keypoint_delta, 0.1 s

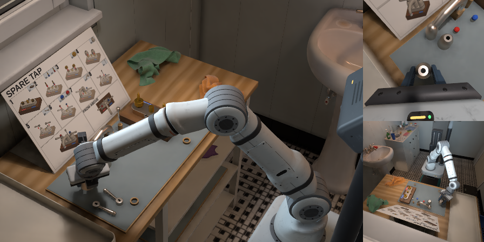R -263 1156 1004, -18 88 43, 92 0 40, 41. Base. Camera 1215, 1 67 74, 100 -1 0

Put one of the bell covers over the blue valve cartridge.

R518464537504501498482501495
